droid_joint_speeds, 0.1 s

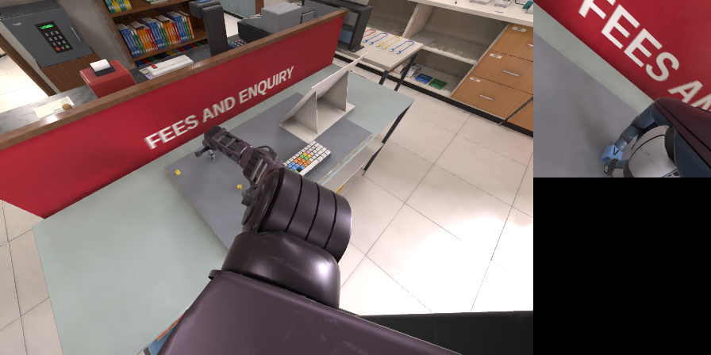R joints 21 43 1 49 31 -44 15, 479 -555 28, 0 0 -100, 79 -61 0, 5, tips 13 27 105, 13 53 105, 6 36 62, -8 34 55, -18 33 50. Torso joints 715. Base. Head -72 54. Camera 72 -73 676, 18 -55 -81, -95 -30 0

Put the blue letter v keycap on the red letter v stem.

[0.00, 0.00, 0.00, 0.00, 0.00, 0.00, 0.00, 1.00, -0.005, 0.016, -0.001, 0.001, -0.017, -0.001, 0.000, 0.000, -0.010, 0.000, 0.000, -0.010, 0.000, 0.000, 0.000, 0.000, 0.000, 0.000, 0.00, 0.00, 0.00]
